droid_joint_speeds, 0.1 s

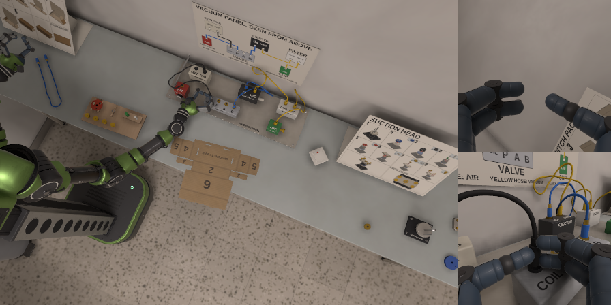R joints 27 11 69 108 -28 -25, 689 -507 63, 77 -64 4, -64 -76 7, 3, tips 0 -9 126, 12 10 130, -12 11 130. L joints 20 -17 134 52 -51 -35, 533 250 324, 84 -16 51, 46 -29 -84, 23, tips 0 20 130, 12 -20 131, -12 -19 131. Torso joints 639. Base. Camera 170 -807 1438, 21 8 -97, 38 -92 0

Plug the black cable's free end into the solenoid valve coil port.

[0.00, 0.01, -0.03, 0.03, -0.01, -0.04, 1.00, 0.000, 0.000, 0.000, 0.000, 0.000, 0.000, 0.000, 0.000, 0.000, -0.01, 0.00, 0.00, -0.01, 0.00, 0.01, 0.82, 0.000, 0.000, 0.000, 0.000, 0.000, 0.000, 0.000, 0.000, 0.000, -0.001, 0.000, 0.000, 0.00]
